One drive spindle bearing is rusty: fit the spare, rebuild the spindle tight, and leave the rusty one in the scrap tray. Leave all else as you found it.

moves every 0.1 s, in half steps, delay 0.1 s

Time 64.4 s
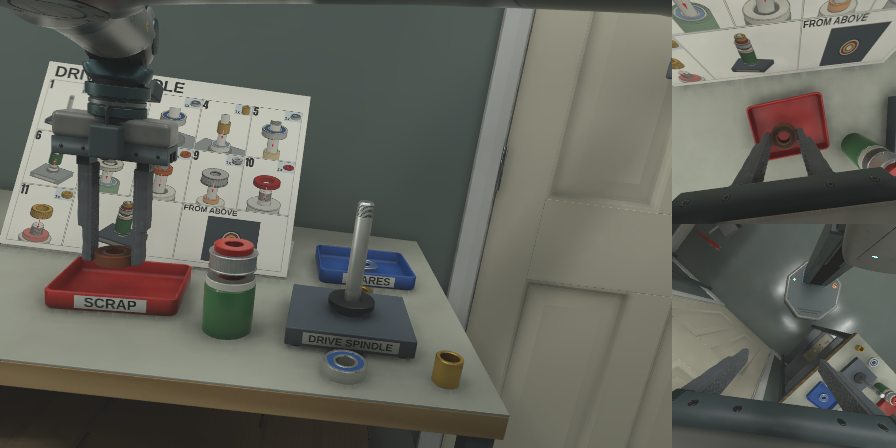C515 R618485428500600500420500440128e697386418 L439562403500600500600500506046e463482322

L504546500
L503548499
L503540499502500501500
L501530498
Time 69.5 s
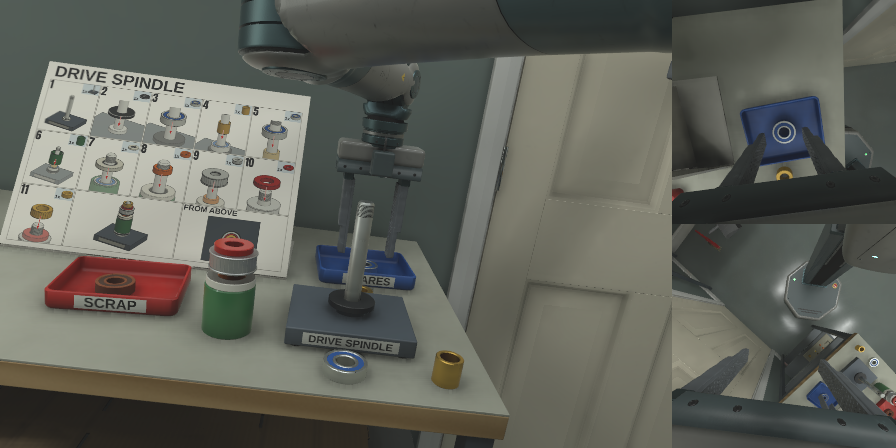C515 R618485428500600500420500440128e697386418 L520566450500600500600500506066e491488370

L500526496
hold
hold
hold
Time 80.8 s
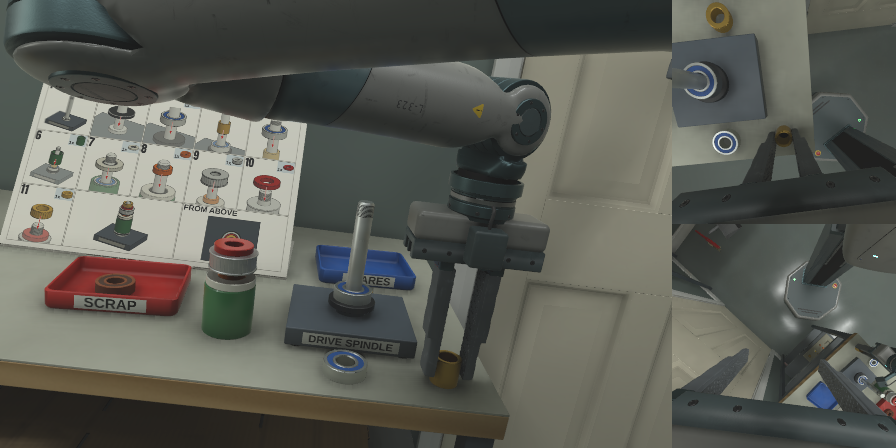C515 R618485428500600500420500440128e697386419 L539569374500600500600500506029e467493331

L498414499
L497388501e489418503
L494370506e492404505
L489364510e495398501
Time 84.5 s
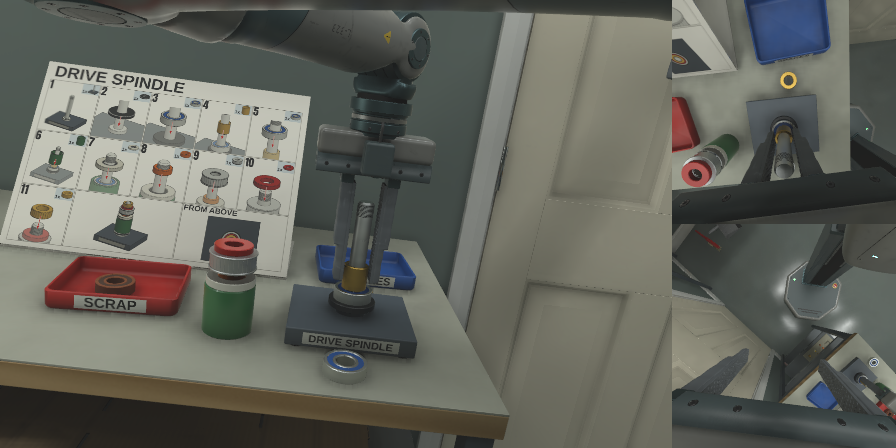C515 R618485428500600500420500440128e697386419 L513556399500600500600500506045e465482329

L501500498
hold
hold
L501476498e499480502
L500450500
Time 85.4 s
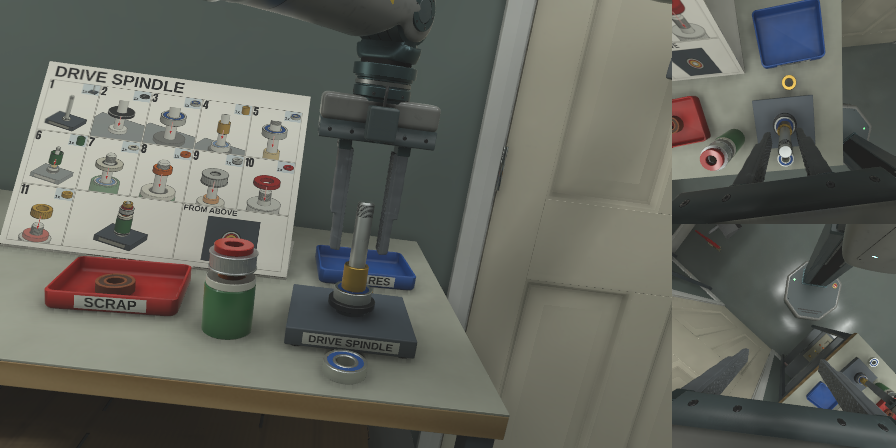C515 R618485428500600500420500440128e697387419 L513542399500600500600500507045e465473329

L503382476
L502408454
L498448422e483470434
L494488396
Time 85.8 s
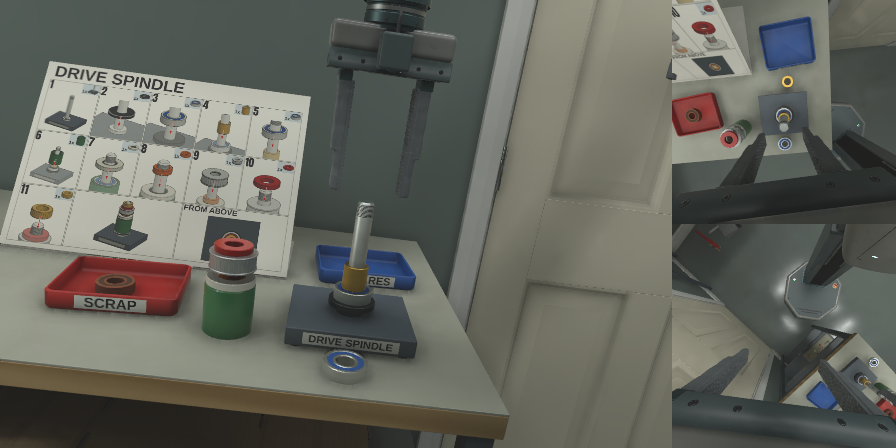C515 R618485428500600500420500440128e697387419 L513526394500600501600500507066e464465324

L495534388
L497572396
L499602420
L499620446
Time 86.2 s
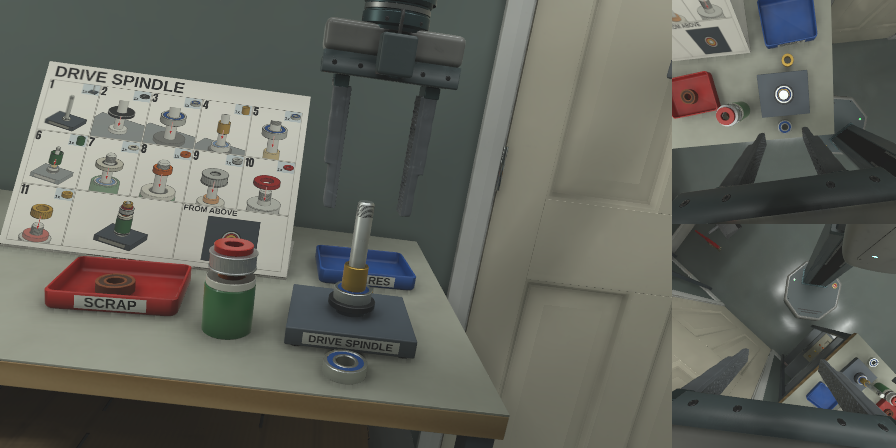C515 R618485427500600500420500440128e697386419 L512534378500600501600500507066e461470310

L501628468e496570472
L501628479e500570484
L501612487e500558488
L501588491
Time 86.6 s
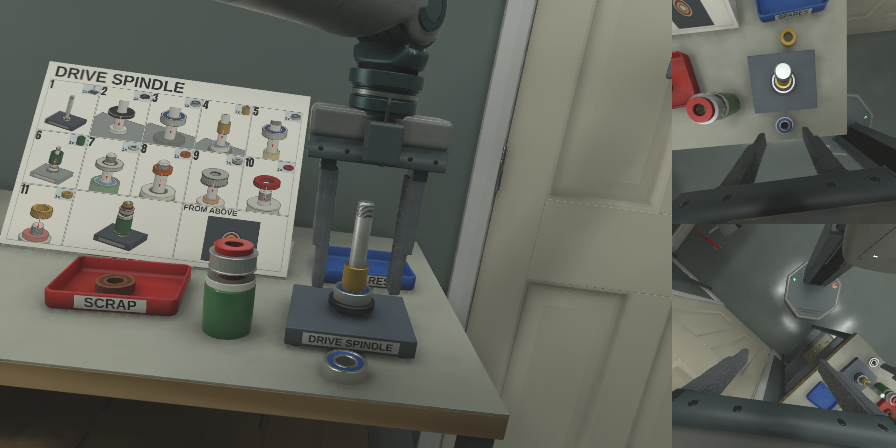C515 R618485428500600500420500440128e697386419 L512554374500600500600500507066e460480307

L501558494
L500534496
hold
hold
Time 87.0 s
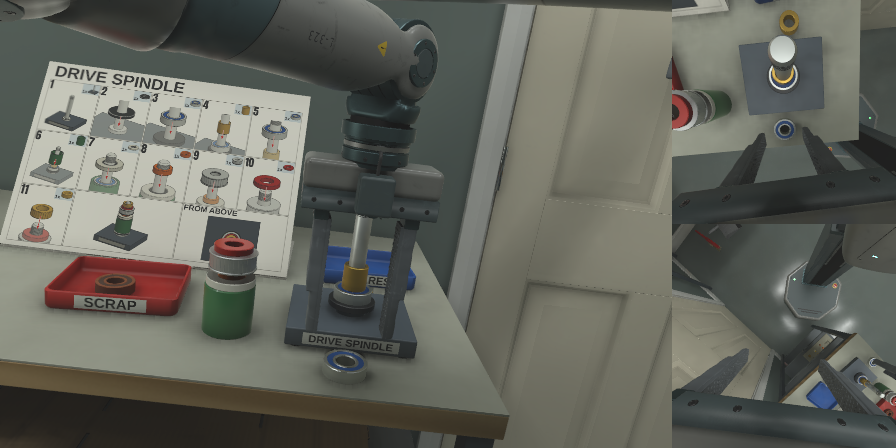C515 R618485428500600500420500440128e697386419 L512561373500600500600500507066e461484306

hold
hold
L504518498
L504536498
L504552498
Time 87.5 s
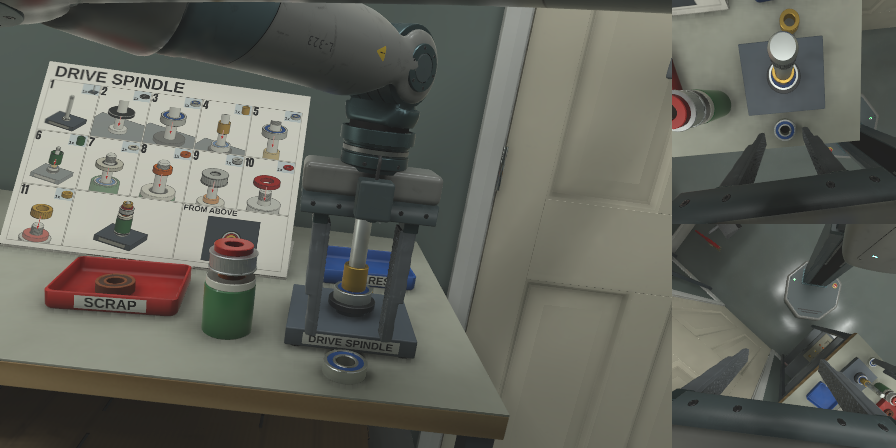C515 R618485428500600500420500440128e697386419 L512563373500600500600500507066e461486306

L501554498
L502542497
L504528498
hold
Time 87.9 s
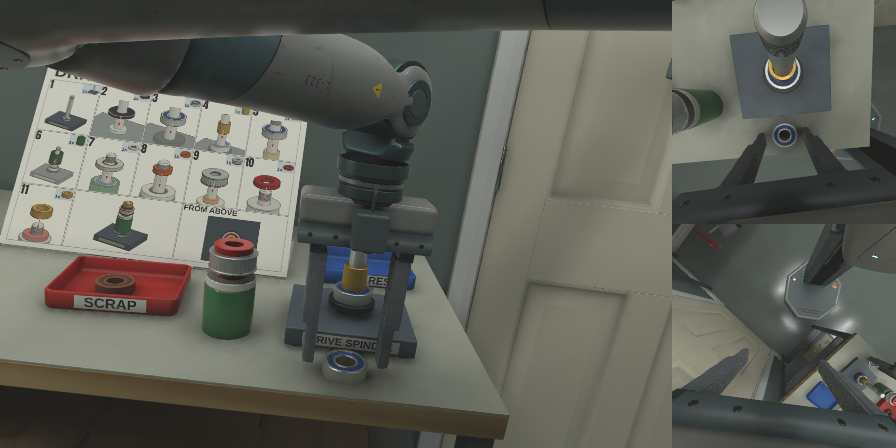C515 R618485428500600500420500440128e697386419 L512571373500600500600500507066e461490306

hold
hold
L501498498500500500460
L501498498500500500460
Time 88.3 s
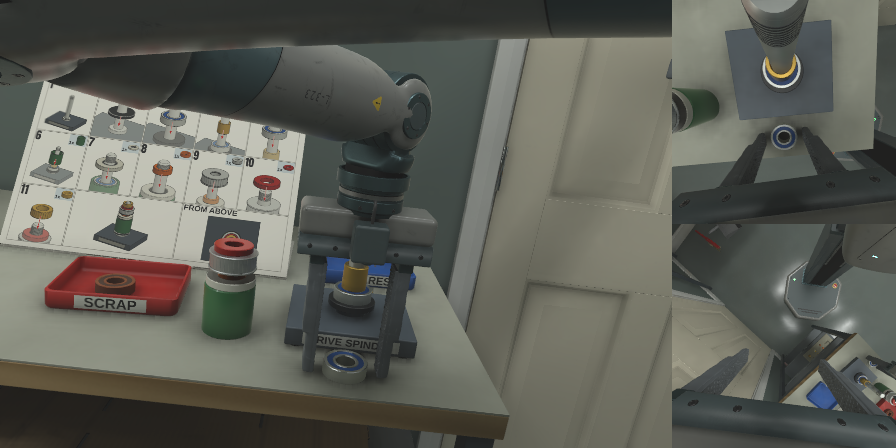C515 R618485428500600500420500440128e697386419 L512572373500600500600500507064e461491306

L501498498500500500460
L501498498500500500490
L501498498500500500490
L501498498500500500490
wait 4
L503474499
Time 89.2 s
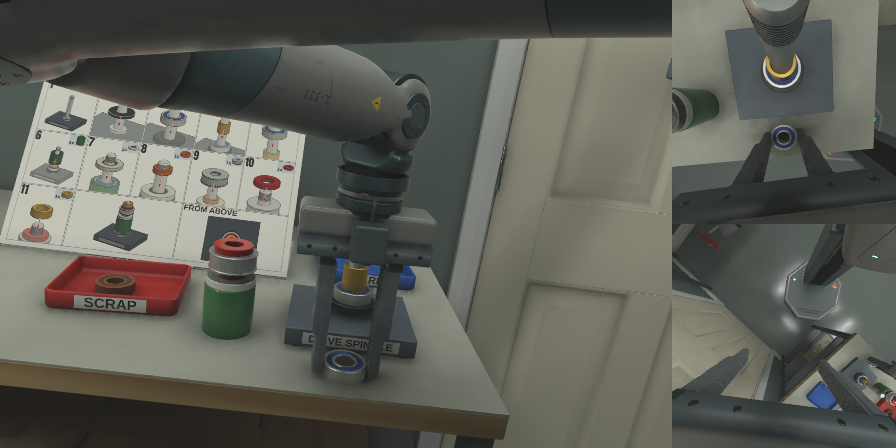C515 R618485428500600500420500440128e697386419 L512572373500600500600500507046e461491306

L503446499
L503408499e493444500
L502378501
L500360507
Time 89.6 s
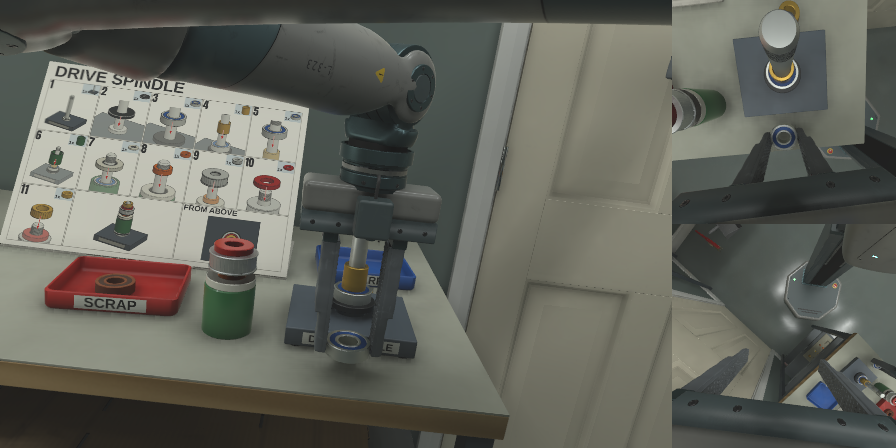C515 R618485428500600500420500440128e697386419 L512561373500600500600500507046e461484306

L500352516
L501350526
L501354538e505418535
L502362555500502500500
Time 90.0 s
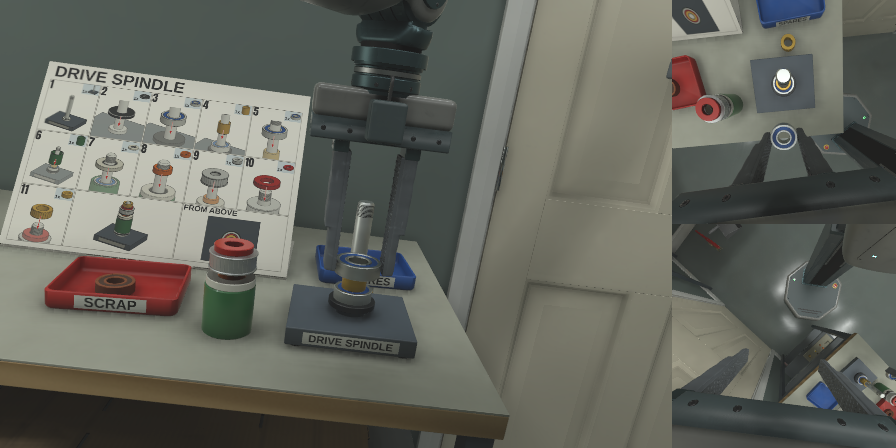C515 R618485428500600500420500440128e697386419 L512539376500600500600500507046e460472309

L503378574
L505412596
L506452611
L505496596
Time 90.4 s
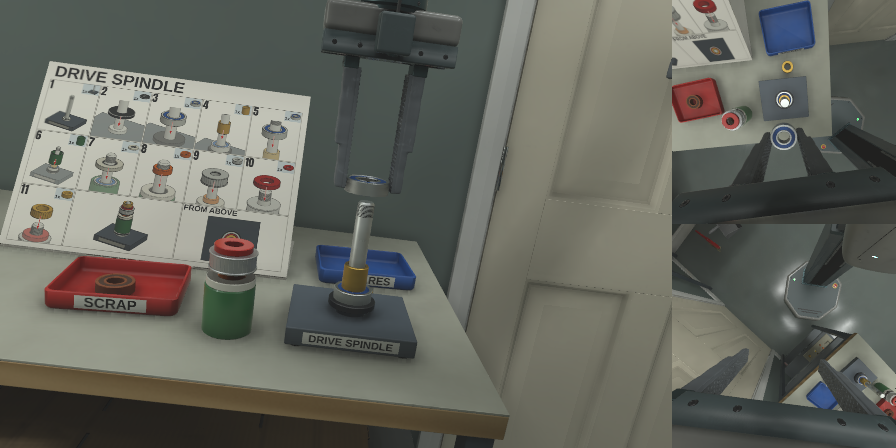C515 R618485428500600500420500440128e697387419 L512523390500600500600500506046e463463321

L506524569
L505532538
L504526516
L504514505
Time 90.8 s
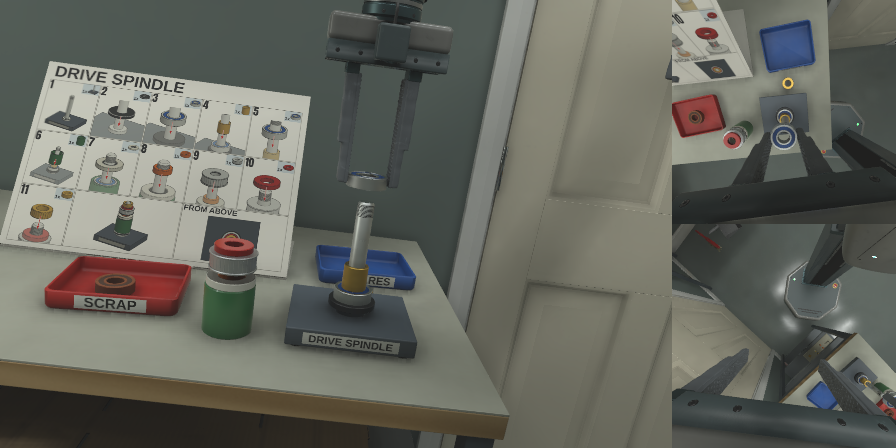C515 R618485428500600500420500440128e697387419 L513527399500600500600500506046e465466328

hold
hold
hold
hold
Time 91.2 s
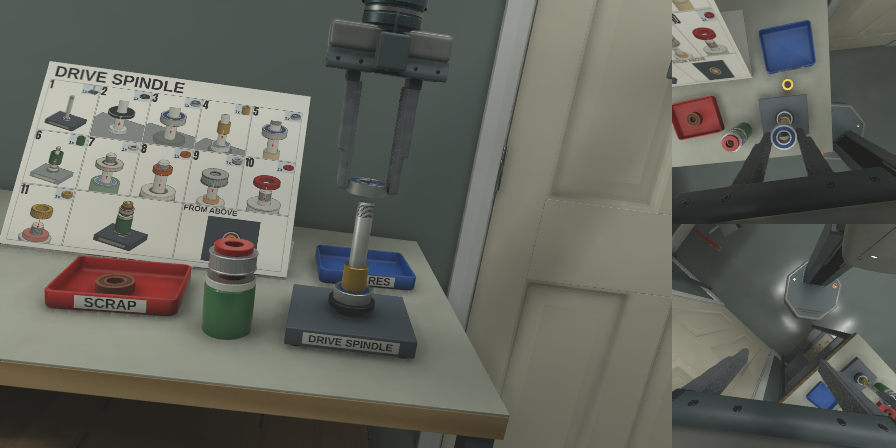C515 R618485428500600500420500440128e697387419 L513528399500600500600500506046e465466329

hold
L504504498
L507514497
L508526498
L507538500
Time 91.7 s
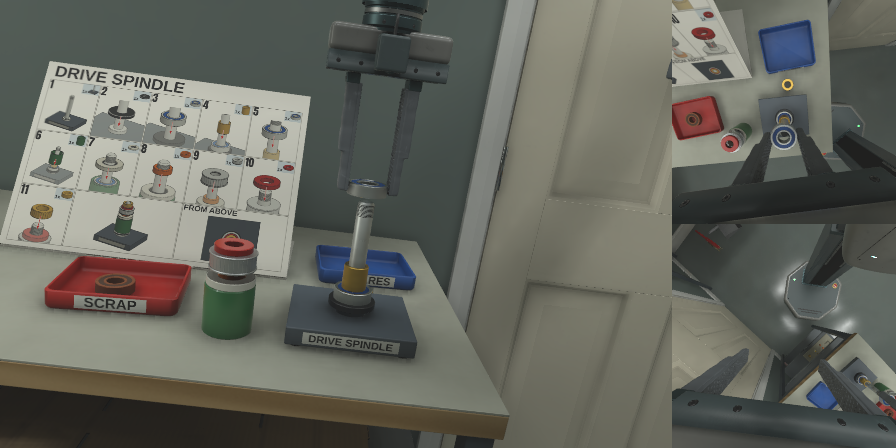C515 R618485428500600500420500440128e697387419 L513530399500600500600500506046e465467329

L504560500
L504582498e500544504
L507592497e501548505
L505586499
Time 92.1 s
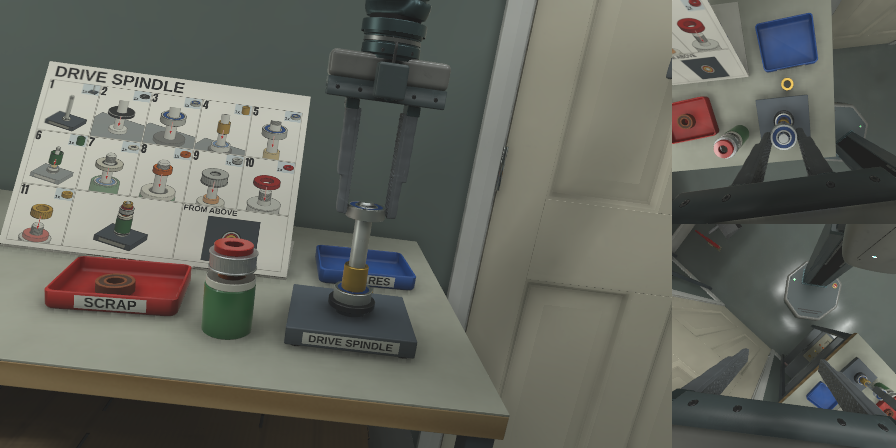C515 R618485428500600500420500440128e697386419 L514539399500600500600500506046e465473330

L505566499
L505542499
L505522499
L507512497500500500516
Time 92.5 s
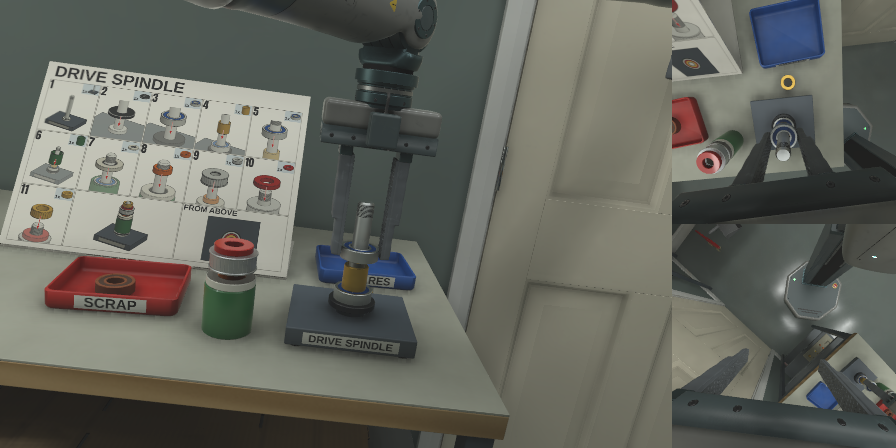C515 R618485428500600500420500440128e697387419 L514549399500600500600500506046e465478330

hold
L504502498
hold
hold
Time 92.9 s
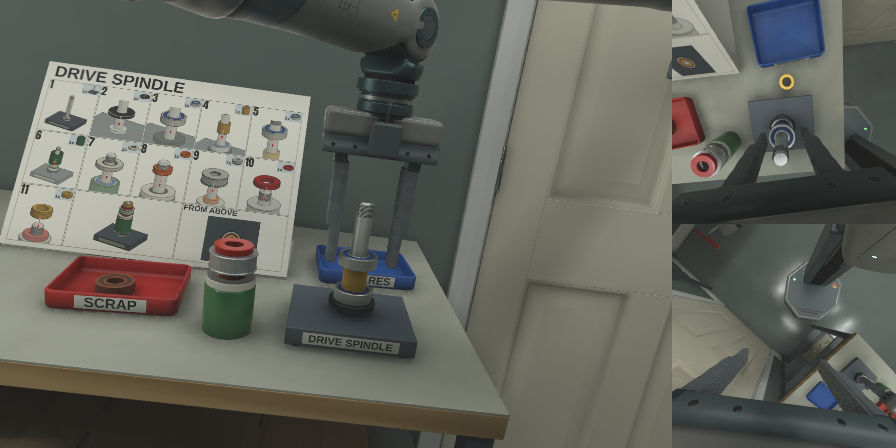C515 R618485428500600500420500440128e697387419 L514551399500600500600500506062e465478330

hold
hold
hold
L502472497
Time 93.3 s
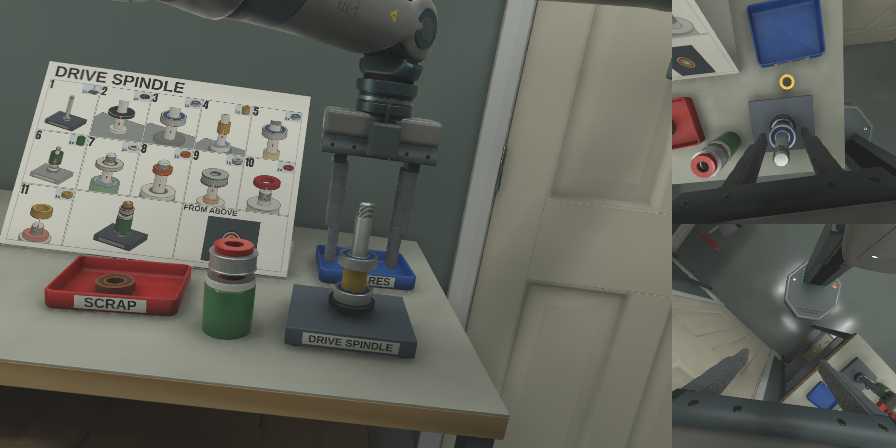C515 R618485428500600500420500440128e697387419 L514551399500600500600500506062e465478330

L502444497
L500402496
L497378493500500500515
L486372492
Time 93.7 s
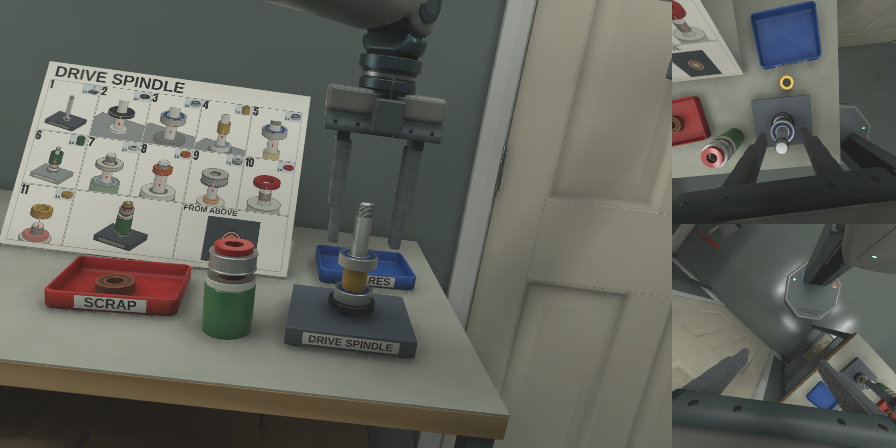C515 R618485428500600500420500440128e697387419 L514539399500600500600500506067e465472329

L469388489e495440476
L433420479e489458452
L396452471e484476430
L369482462
